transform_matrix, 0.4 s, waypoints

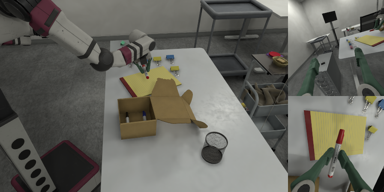R 525 -300 876, 31 5 -95, 75 -63 21, 13. L 456 296 953, 78 -62 -7, -63 -78 -4, 100. Camera -220 -889 1495, 60 48 -65, 63 -78 0
right matrix: 0.587 0.748 0.309 0.525 0.774 -0.631 0.055 -0.300 0.236 0.207 -0.950 0.876; gripper: 0.013
left matrix: 0.028 -0.625 0.780 0.456 -0.079 -0.779 -0.622 0.296 0.996 -0.044 -0.071 0.953; gripper: 0.100

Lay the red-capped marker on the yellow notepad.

right matrix: 0.571 0.750 0.335 0.571 0.786 -0.617 0.041 -0.291 0.237 0.240 -0.941 0.874; gripper: 0.000
left matrix: 0.027 -0.626 0.779 0.456 -0.078 -0.778 -0.623 0.296 0.997 -0.044 -0.070 0.953
